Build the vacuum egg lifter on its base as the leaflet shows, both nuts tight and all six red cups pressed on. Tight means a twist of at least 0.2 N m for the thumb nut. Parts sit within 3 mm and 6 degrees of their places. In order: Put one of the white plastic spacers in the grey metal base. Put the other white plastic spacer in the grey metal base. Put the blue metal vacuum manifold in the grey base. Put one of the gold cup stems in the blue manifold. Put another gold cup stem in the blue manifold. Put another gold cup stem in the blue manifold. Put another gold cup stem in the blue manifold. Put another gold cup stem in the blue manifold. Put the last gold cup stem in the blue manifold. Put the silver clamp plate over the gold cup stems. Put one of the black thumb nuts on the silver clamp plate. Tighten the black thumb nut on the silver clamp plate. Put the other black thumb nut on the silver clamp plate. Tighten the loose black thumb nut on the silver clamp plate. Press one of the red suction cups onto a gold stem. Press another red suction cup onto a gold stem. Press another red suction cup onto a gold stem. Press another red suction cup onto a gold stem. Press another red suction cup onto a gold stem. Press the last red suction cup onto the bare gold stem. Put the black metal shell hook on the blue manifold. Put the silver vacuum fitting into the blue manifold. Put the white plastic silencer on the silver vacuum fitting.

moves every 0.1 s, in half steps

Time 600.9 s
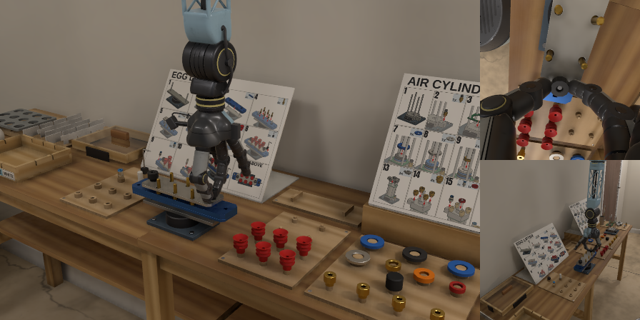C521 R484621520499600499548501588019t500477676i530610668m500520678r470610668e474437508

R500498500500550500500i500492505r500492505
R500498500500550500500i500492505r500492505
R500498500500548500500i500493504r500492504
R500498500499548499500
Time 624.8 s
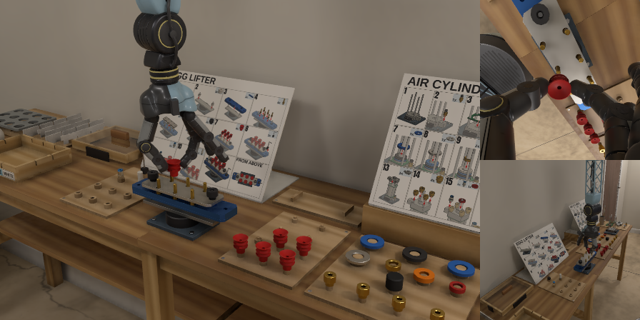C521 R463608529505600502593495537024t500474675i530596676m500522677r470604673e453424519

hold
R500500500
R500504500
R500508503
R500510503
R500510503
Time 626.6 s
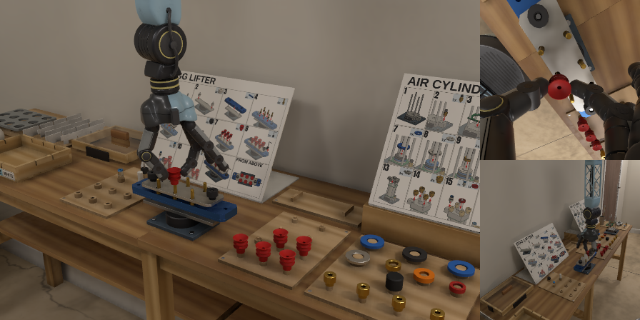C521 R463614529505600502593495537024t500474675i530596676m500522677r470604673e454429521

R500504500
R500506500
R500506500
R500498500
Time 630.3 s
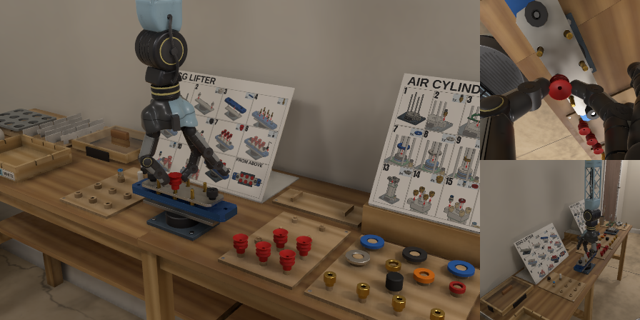C521 R463617529505600502593495537023t500476675i530595676m500522677r470605672e455432521

hold
R500502500
hold
hold
R500500500
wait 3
Rt500524490i500499500m500464482
Rt500512496m500481493r500501499
Rt500499500i500501500m500499500r500501500
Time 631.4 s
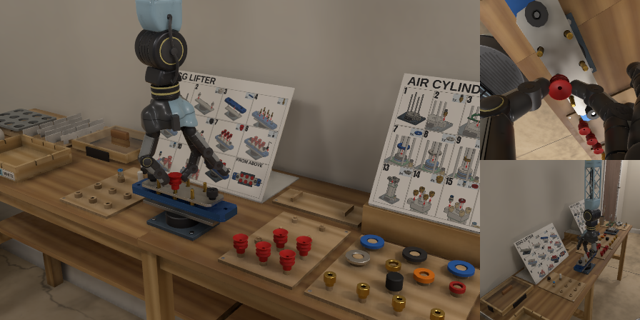C521 R463617529505600502593495537023t500476675i530594676m500522677r470605672e455432521

Ri500501500m500501500
Rr500502499
Rt500500499r500501500
Rt500499500i500502499m500501500r500501500
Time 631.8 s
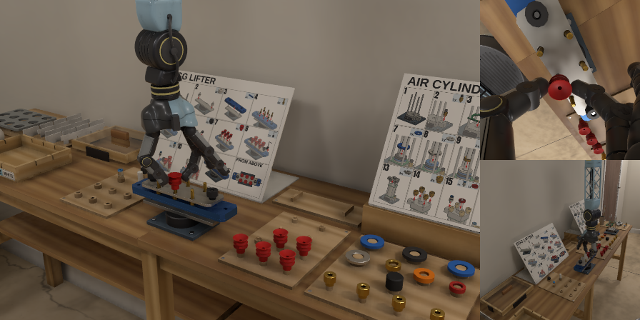C521 R463617529505600502593495537028t500473675i530596676m500524678r470606671e455432521

Rt500497500m500503500
Rt500497500m500503500
Rm500502500r500501499
Rt500499500i500509495m500501500r500507495
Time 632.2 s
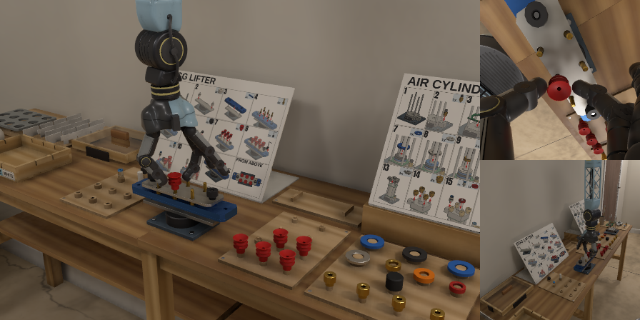C521 R463617529505600502593495537033t500470675i530598675m500527678r470606671e455432521

Ri500516490m500501500r500513491
Ri500516490r500513490
Rt500499501i500516489m500501500r500511491
Ri500512491r500507494
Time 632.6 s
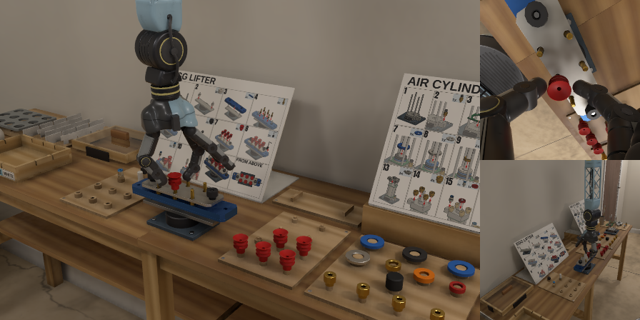C521 R463617529505600502593495537035t500470675i530618663m500528678r470621660e455432521

Ri500508493r500505496
R500498500i500505496
R500496500r500501499
R501492499
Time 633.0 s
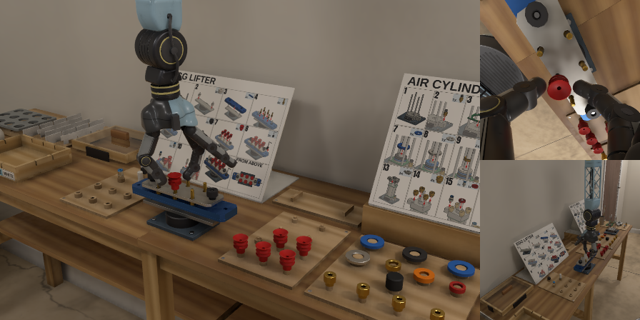C521 R463616529505600502593495537035t500469676i530625657m500528678r470624658e455432521

R501484499
R500476500r500503498
R500470500
R503468497r500502498
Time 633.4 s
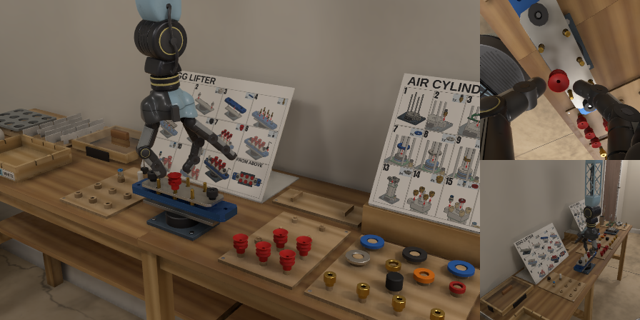C521 R463611529505600502593495537035t500469676i530625657m500528678r470624657e454427520

R510468493
R524476488
R537490482m500501500
R550500475
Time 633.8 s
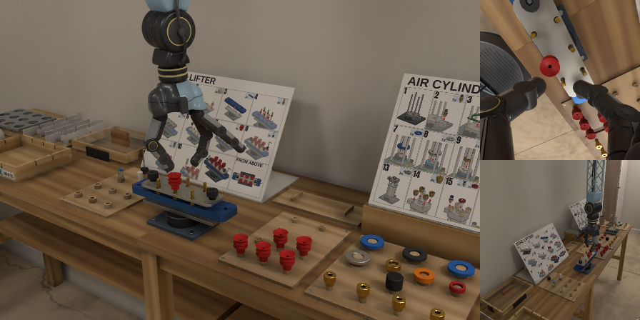C521 R469607526505600502593495537036t500469676i530625657m500528678r470625657e457423516

R560504471
R568504467500502500500
R572506463t500499500
R574508462m500501500
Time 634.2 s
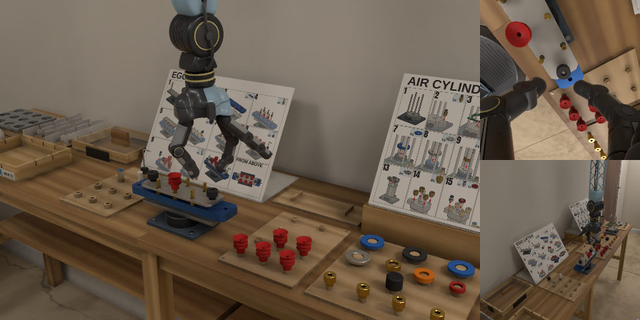C521 R482608520505600502593495536036t500469676i530625657m500529678r470625657e467424509

R574508462
R574508462
R572510460
R574510462500502500500t500499500
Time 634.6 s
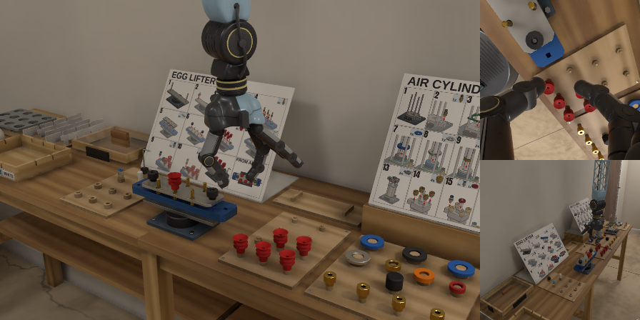C521 R499610510505600502593495536038t500468676i530625657m500530678r470625657e479427499

R574510462
R574510462
R568512461
R555526468
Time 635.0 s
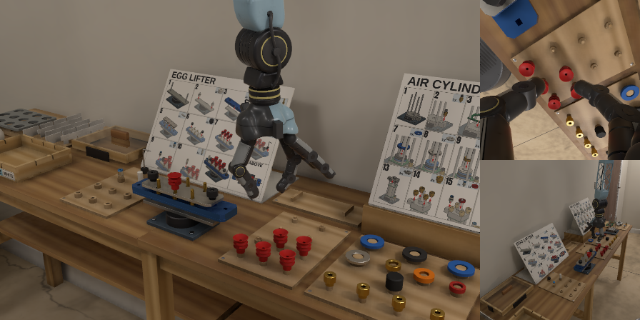C521 R515613502504600502593495535039t500468676i530625657m500530678r470625657e488430490

R538542479
R522554488
R513558493
R506554495
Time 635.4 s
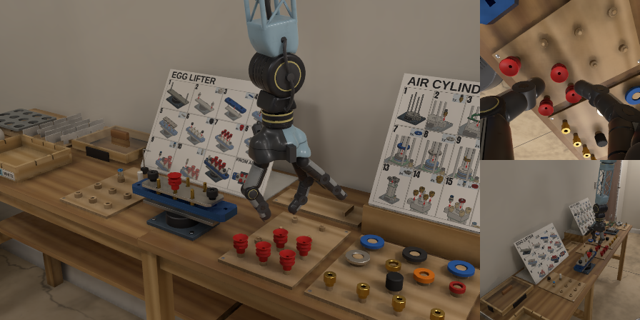C521 R519624500504600501593496535039t500468676i530625657m500530678r470625657e493441487

R504550496
R503544497
R501538499
R501530499
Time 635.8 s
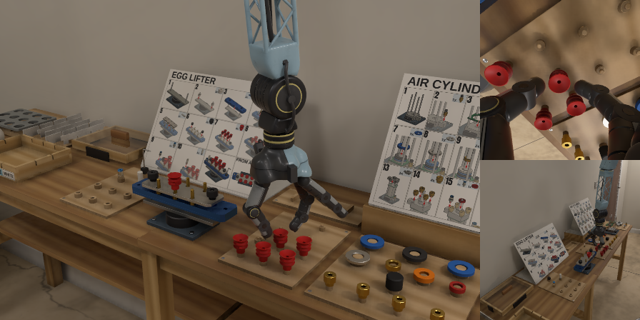C521 R520633499504600501593495535039t500468676i530625657m500530678r470625657e495450487

R500524500
R500518500
R501512501
hold
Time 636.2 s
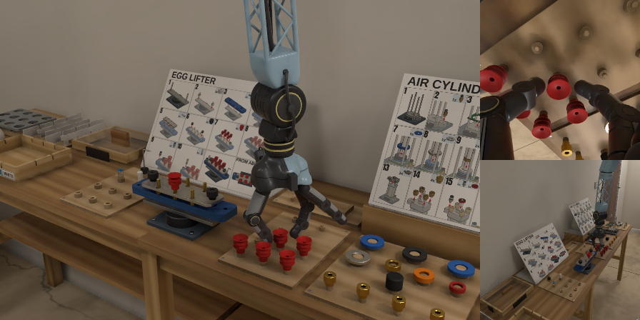C521 R520637499505600502593495535039t500468676i530625657m500530678r470625657e496454487

R499502499
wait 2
Rt500501500
R500498500m500499500
R500494500t500505499i500498501m500494499r500497503
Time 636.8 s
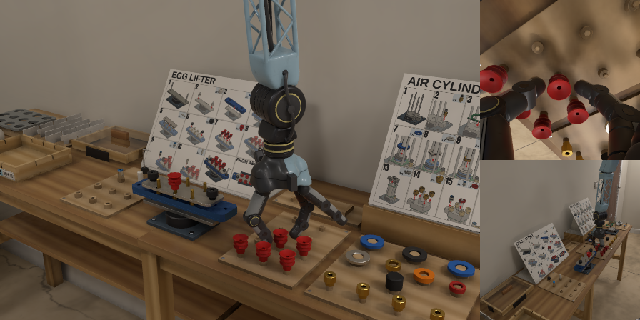C521 R520637499505600502593495535038t500468676i530625657m500530678r470625657e496455487

Rt500503500i500500499m500497500r500499500
Rt500505500i500501499m500496500
Rt500504500m500496500r500501499
Rt500505500m500496500
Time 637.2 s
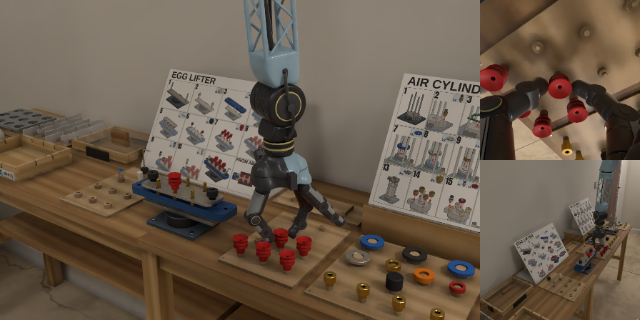C521 R520636499505600502593495535029t500473676i530625657m500525678r470620661e496454487

Rt500501500m500496500
Rt500503499i500498502m500495499r500502498
Rt500507497i500493506m500488496r500498502
Rt500511496i500493506m500483494r500494505
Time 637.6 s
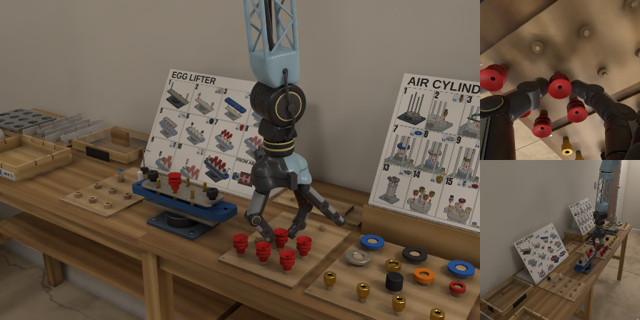C521 R520636499505600502593495535025t500474675i530621660m500523678r470620661e496454487

Ri500492506m500484494r500492506
Rt500511497i500492506m500483494r500491507
Ri500492506r500492506
Ri500492505r500493505
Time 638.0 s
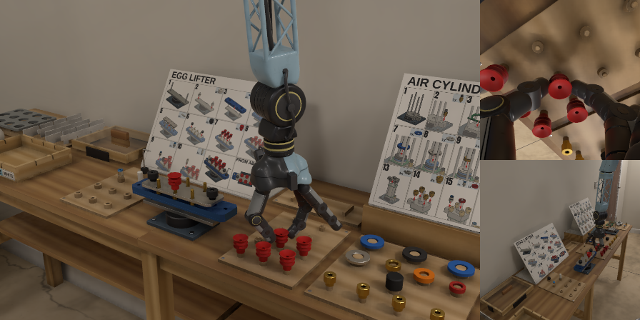C521 R520636499505600502593495535024t500475675i530611668m500522677r470611669e496454487

Ri500492505r500497502
R500496500i500492505r500499501
R500490500i500492505
R500484500
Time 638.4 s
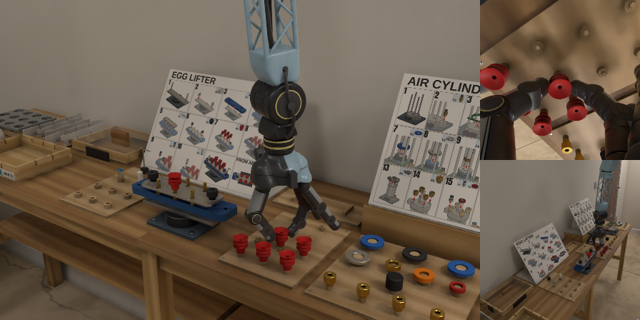C521 R520635499505600502593495535024t500475675i530601674m500522677r470608671e496453487

R500478500
R499472501
R496468501
R494460503
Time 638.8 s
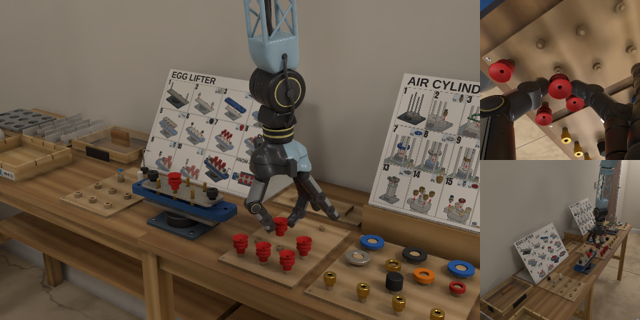C521 R520629499505600502593495535024t500475675i530599675m500522677r470607671e495448487

R491452505
R486446508
R481442509
R478434512
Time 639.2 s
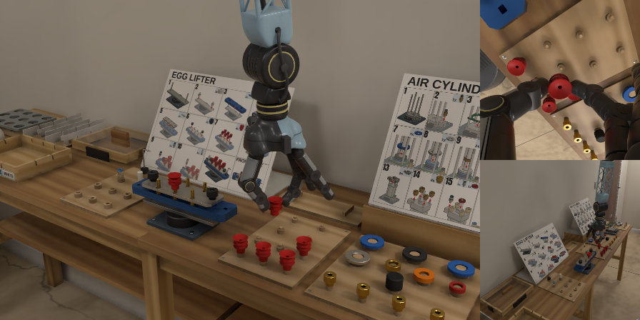C521 R516617501505600502593495535024t500475675i530599675m500522677r470607671e492437488

R475430515
R464438520
R451452527
R439474535
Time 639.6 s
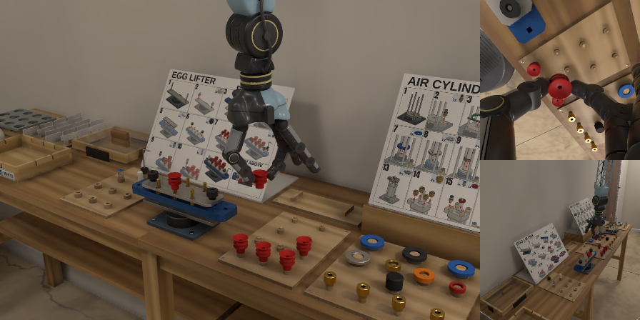C521 R508605506505600502593494535024t500475675i530599675m500522677r470607671e484424491

R428492540
R422502543
R421502544500502500500
R421502544
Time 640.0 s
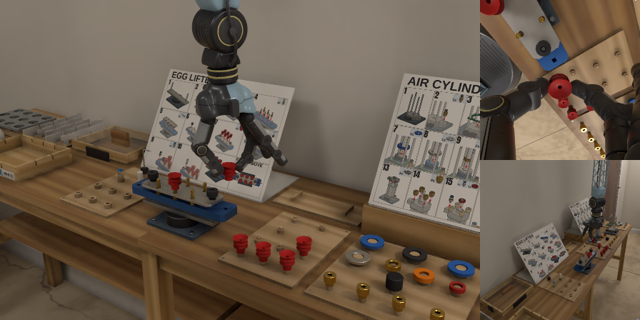C521 R491605515505600502594494534024t500475675i530599675m500522677r470607671e474422501

R418502544
R419502545
R419500545
R425500540
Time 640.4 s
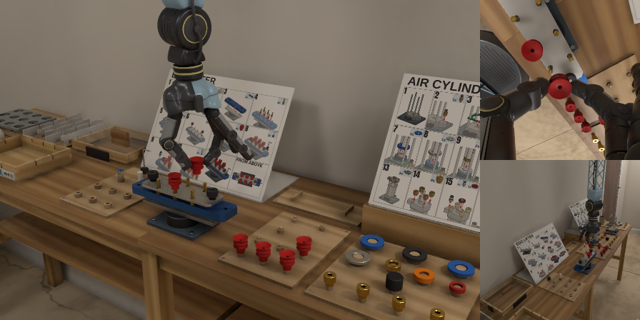C521 R474605524505600502594495534024t500475675i530599675m500522677r470607671e462421512

R431500537
R438500536
R445500535
R451500529
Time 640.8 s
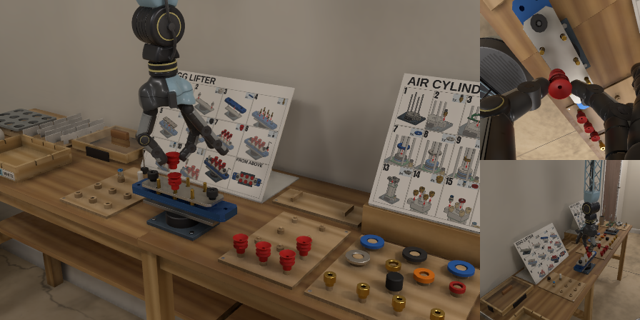C521 R461605532505600502594495534024t500475675i530599675m500522677r470607671e450421520

R455500525
R462500521500502500500
R470502517
R483510511
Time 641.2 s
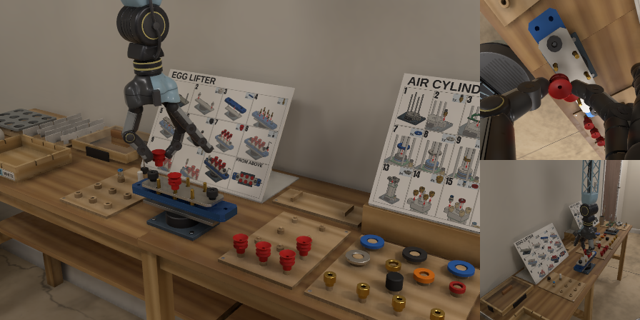C521 R454606536505600502594495533024t500475675i530599675m500522677r470607671e442421524

R493516504
R499516501
R500510500
R500506500
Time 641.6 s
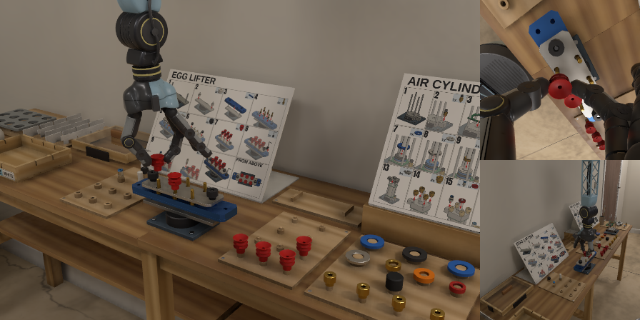C521 R453609537505600502594495534024t500475675i530599675m500522677r470607671e441424526

hold
hold
hold
R499502499t500518494i500501499m500474489r500503498
R500506497t500525490m500463482
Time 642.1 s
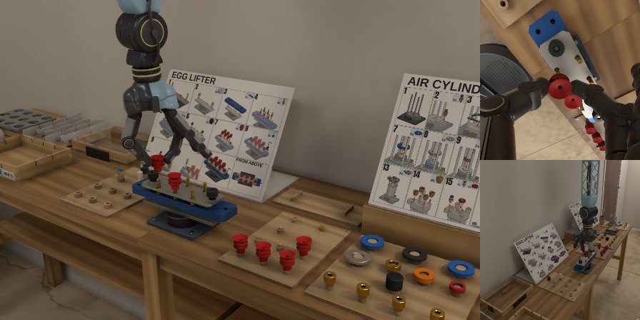C521 R453609537505600502594495534023t500476675i530599675m500522677r470608671e442425526

R500508494t500525489i500500499m500463481r500502499
R499508496t500525489i500498501m500462481
R500508497i500496502r500499500
R500510500i500496502
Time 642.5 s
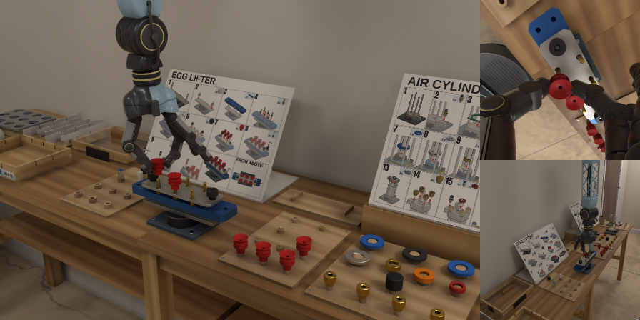C521 R453611536505600502594495534023t500476675i530597675m500522677r470607670e443427526

R500510500r500498501
R500508500r500494503
R500506500
R500506500i500499500r500495503
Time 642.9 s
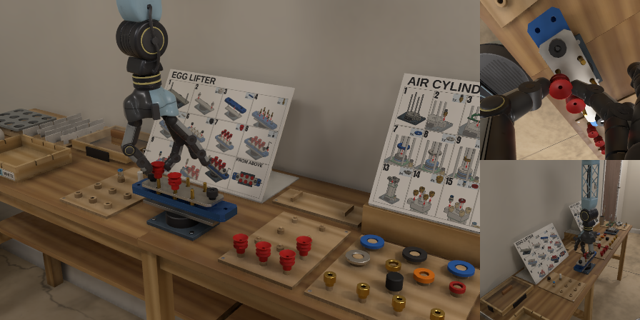C521 R453613536505600502594495534023t500476675i530595676m500522677r470602673e443428526

R500506500r500495503
R500504500
R500504500
R500504500
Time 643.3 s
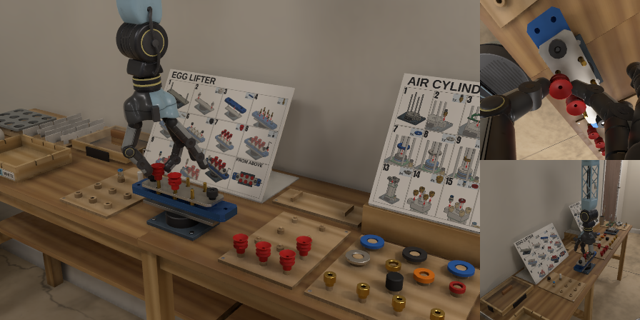C521 R453614536505600502594495534023t500476675i530594676m500522677r470598675e443429526

R500504500
R501504499
R500504497
R500504497
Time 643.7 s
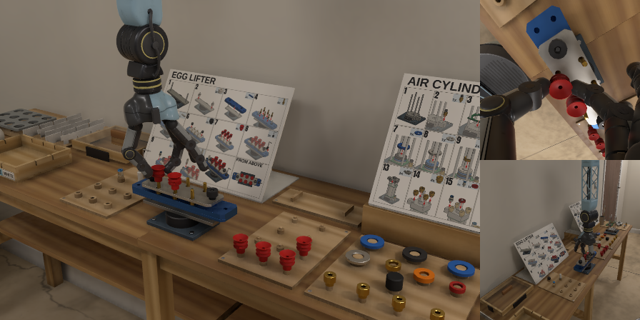C521 R453615536505600502594495534023t500476675i530594676m500522677r470598676e444430527

R500504500
R500506500
hold
R501504499
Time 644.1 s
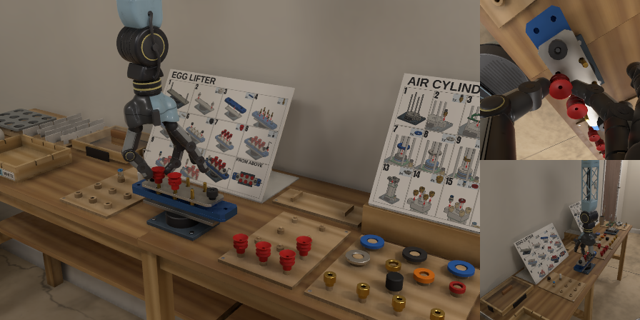C521 R453616536505600502594495534023t500476675i530594676m500522677r470598676e444431527

R501504499
R500506500
R500506500
R500506497
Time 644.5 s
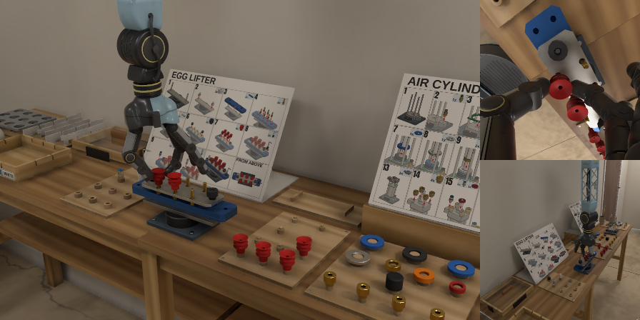C521 R453617536505600502594495534023t500476675i530594676m500522677r470598676e444432527

R500504497
R499506499
R500508500
R500510500
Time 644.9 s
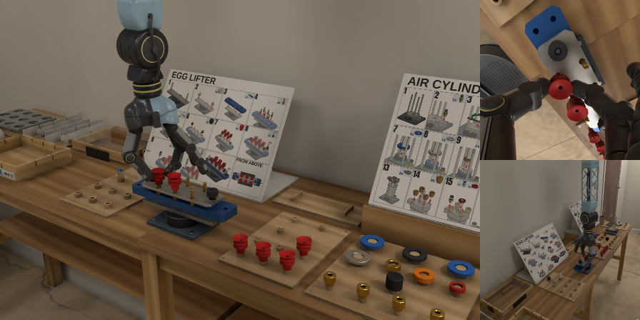C521 R453617536505600502594494534022t500476675i530594676m500522677r470598676e444433527

hold
R501512499
R501514499
R500500500
hold
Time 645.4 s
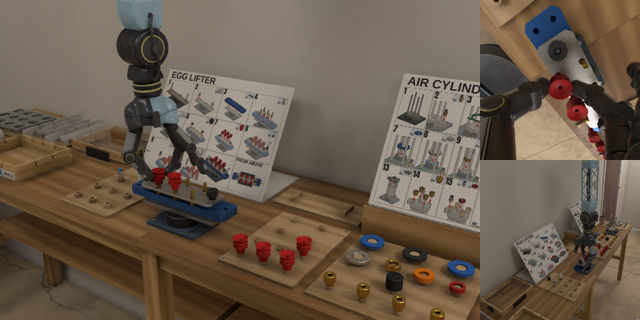C521 R453617536505600502594494534022t500476675i530594676m500522677r470598676e444432527

hold
hold
hold
hold
R500500500
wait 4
Rt500513496m500480493
Rt500499500m500499500
Rm500501500
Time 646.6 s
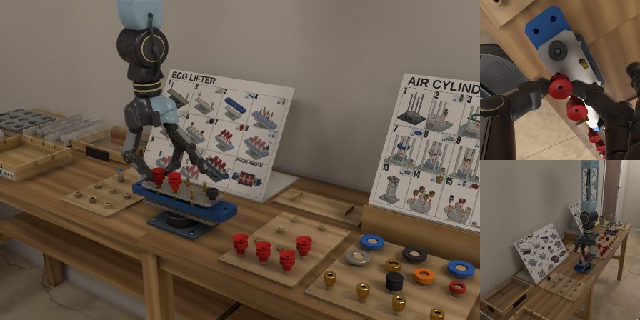C521 R453617536505600502594494534024t500475675i530594676m500523677r470598676e444432527

hold
Rt500500499
Rt500499500m500500499
Rt500497500m500502500
Rt500497500m500503500
Rm500502500
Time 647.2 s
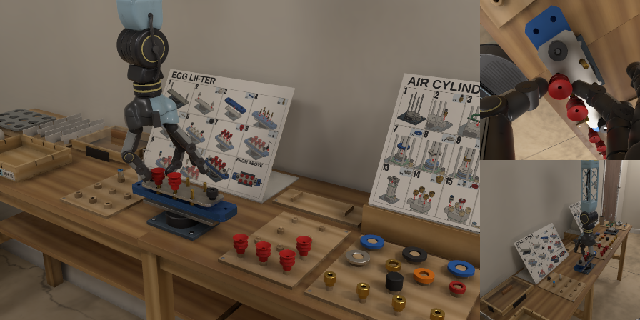C521 R453617536505600502594495534031t500472675i530594676m500526677r470598676e444432527

Ri500511494r500510494
Rt500499500i500517491m500501500r500515491
Ri500517490m500501501r500516490
Rt500499501i500515490m500501501r500514490
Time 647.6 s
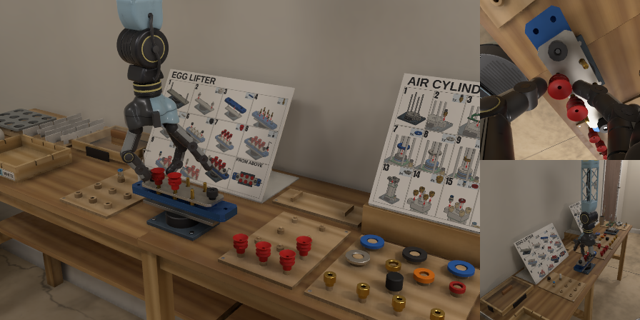C521 R453617536505600502594495534034t500470675i530609668m500528677r470612668e444432527

Ri500513491r500511491
Ri500509493r500509493
R500498500i500506495
R501496499r500503497
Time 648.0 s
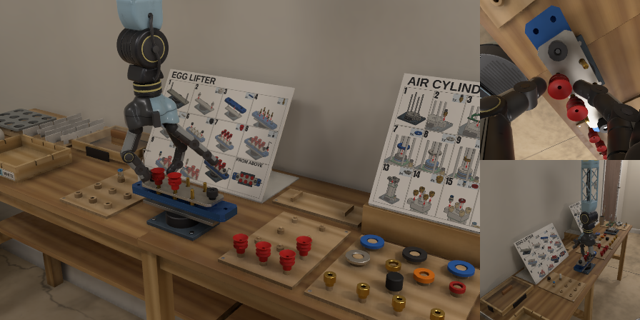C521 R453617536505600502594495534035t500470676i530621661m500528678r470623658e444432527

R500490497i500503497
R500484497i500505496
R501476499
R501468501
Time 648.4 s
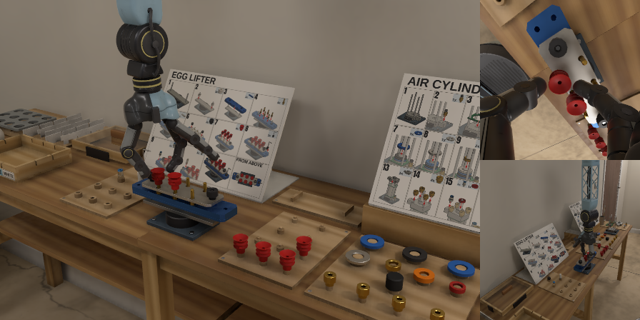C521 R453613535505600502594495534035t500470676i530622659m500528678r470624657e444429526

R504466499
R510468493499496501500
R523476487499490501500
R539488477500484500500
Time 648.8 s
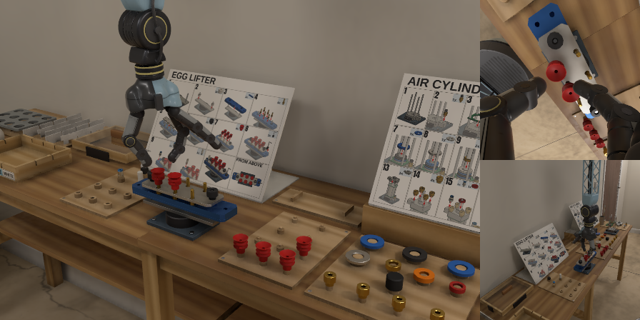C521 R456607534505600502593495537035t500470676i530623658m500528678r470624657e445423523

R552498471500480500500t500499500m500501500
R561502465500478500500
R568504461500474500500
R572506457500472500500
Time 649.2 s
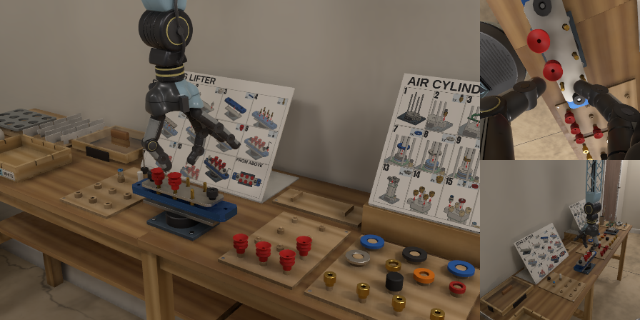C521 R468607527505600502585495552037t500469676i530623658m500529678r470624657e457423516

R578506455500472500500
R582506453500472500500
R582504453500470500500
R578504455500470500500
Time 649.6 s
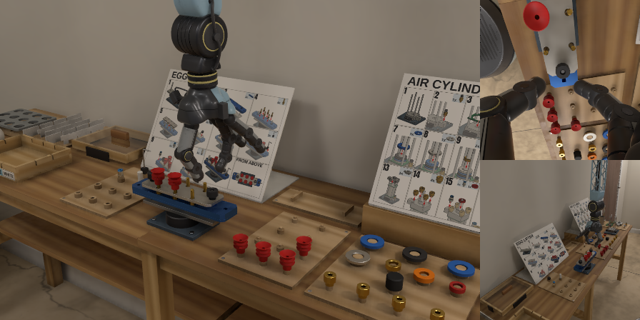C521 R485608517504600503572495570037t500469676i530623658m500529678r470624657e472424505

R577504456500472500500
R577504456500472500500
R578502457500470500500t500499500m500501500
R578502457500470500500
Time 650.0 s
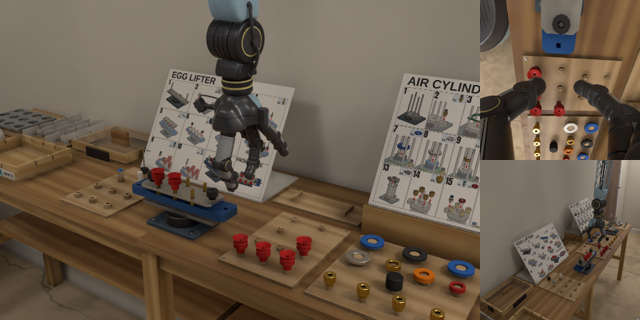C521 R502609508503600504554495584037t500469676i530623658m500529678r470624657e485426491

R577504456500472500500
R578504455500472500500
R579506456503472500500
R577508456501472501500
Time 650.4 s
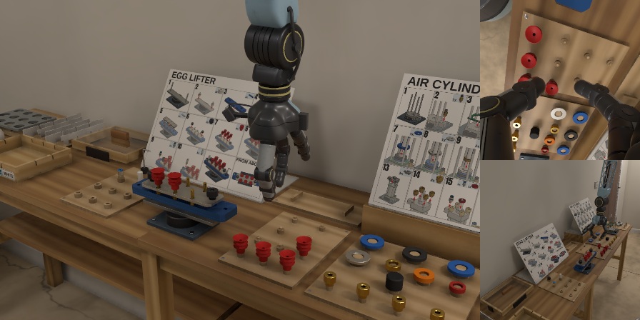C521 R518610499502600505535495594039t500468676i530623658m500530678r470624657e497429475

R565520461500476500500
R548538472501486499500
R528554483501494499500
R519560488
